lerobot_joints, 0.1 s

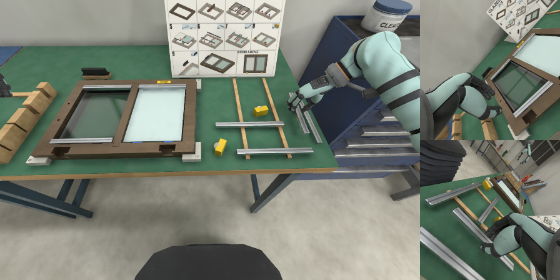R joints 58 61 -25 79 138 -109 -30, 551 -293 45, 0 0 -100, 2 100 0, 11, tips 12 28 104, 17 52 105, 3 52 105. L joints 68 123 -46 121 119 -64 46, 443 403 204, 0 0 -100, -100 0 0, 24, tips 13 -21 105, 17 -58 105, 3 -58 105. Torso joints 177. Base. Camera 184 -2 430, 56 -2 -83, -3 -100 1
{"right_j1.pos": 57.7, "right_j2.pos": 60.6, "right_j3.pos": -25.5, "right_j4.pos": 78.6, "right_j5.pos": 138.2, "right_j6.pos": -109.5, "right_j7.pos": -30.0, "right_grip.pos": 14, "right_thumb_x.pos": 12.5, "right_thumb_y.pos": 28.0, "right_thumb_z.pos": 104.0, "right_index_x.pos": 17.1, "right_index_y.pos": 51.6, "right_index_z.pos": 105.0, "right_middle_x.pos": 3.4, "right_middle_y.pos": 52.2, "right_middle_z.pos": 105.0, "left_j1.pos": 67.8, "left_j2.pos": 123.3, "left_j3.pos": -45.9, "left_j4.pos": 121.5, "left_j5.pos": 119.4, "left_j6.pos": -64.1, "left_j7.pos": 46.4, "left_grip.pos": 30, "left_thumb_x.pos": 12.5, "left_thumb_y.pos": -21.0, "left_thumb_z.pos": 104.5, "left_index_x.pos": 17.2, "left_index_y.pos": -58.0, "left_index_z.pos": 105.3, "left_middle_x.pos": 3.4, "left_middle_y.pos": -57.7, "left_middle_z.pos": 105.2, "t1.pos": 176.5, "forward.pos": 0.0, "left.pos": 0.0, "turn_left.pos": 0.0}

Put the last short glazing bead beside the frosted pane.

{"right_j1.pos": 58.6, "right_j2.pos": 62.5, "right_j3.pos": -24.5, "right_j4.pos": 85.1, "right_j5.pos": 135.7, "right_j6.pos": -105.9, "right_j7.pos": -19.2, "right_grip.pos": 0, "right_thumb_x.pos": 13.6, "right_thumb_y.pos": 40.8, "right_thumb_z.pos": 100.0, "right_index_x.pos": 16.8, "right_index_y.pos": 43.2, "right_index_z.pos": 101.9, "right_middle_x.pos": 3.6, "right_middle_y.pos": 47.9, "right_middle_z.pos": 103.4, "left_j1.pos": 67.8, "left_j2.pos": 123.4, "left_j3.pos": -45.8, "left_j4.pos": 121.4, "left_j5.pos": 119.6, "left_j6.pos": -64.2, "left_j7.pos": 46.3, "left_grip.pos": 30, "left_thumb_x.pos": 12.6, "left_thumb_y.pos": -20.9, "left_thumb_z.pos": 104.5, "left_index_x.pos": 17.2, "left_index_y.pos": -57.9, "left_index_z.pos": 105.3, "left_middle_x.pos": 3.4, "left_middle_y.pos": -58.3, "left_middle_z.pos": 105.1, "t1.pos": 175.9, "forward.pos": 0.0, "left.pos": 0.0, "turn_left.pos": 0.0}
